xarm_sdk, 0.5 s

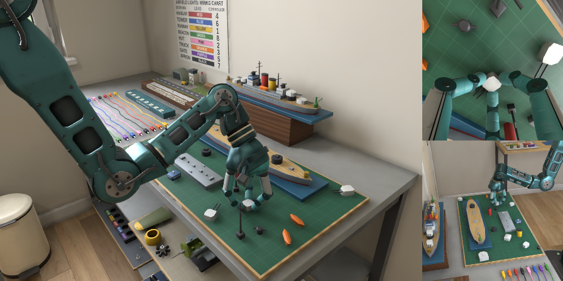R 441 -86 29, 0 -1 -100, -23 97 -1, 24, tips 0 -20 153, 17 10 153, -18 10 153. Base. Camera 57 -527 491, 49 74 -46, 82 -57 -5
arm.set_servo_cartesian([440.8, -85.6, 28.8, -179.6, -0.3, -166.5])
arm.set_gripper_position(136)
arm.move_thumb(0.0, -20.2, 152.5)
arm.move_index(17.0, 9.8, 152.7)
arm.move_middle(-17.9, 10.3, 152.6)
base.move(0.0, 0.0, 0.0)

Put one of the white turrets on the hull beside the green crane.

arm.set_servo_cartesian([444.6, -77.5, 56.7, -179.6, -0.4, -163.9])
arm.set_gripper_position(51)
arm.move_thumb(0.0, -18.0, 151.1)
arm.move_index(13.2, 7.9, 150.6)
arm.move_middle(-13.2, 7.5, 150.5)
